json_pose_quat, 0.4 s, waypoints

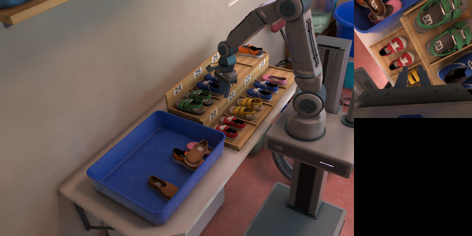R 85 -373 181, 12 -6 -99, -40 -92 1, 25. Base. Camera 1201 318 1076, -59 -53 -61, -59 80 -12
{"arm": {"position": [0.085, -0.373, 0.181], "rotation": [0.018, 0.977, -0.203, 0.063], "gripper": 0.025}, "base": [0.000, 0.000, 0.000]}

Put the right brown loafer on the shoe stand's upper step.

{"arm": {"position": [0.228, -0.345, 0.178], "rotation": [0.027, 0.996, -0.038, 0.077]}}
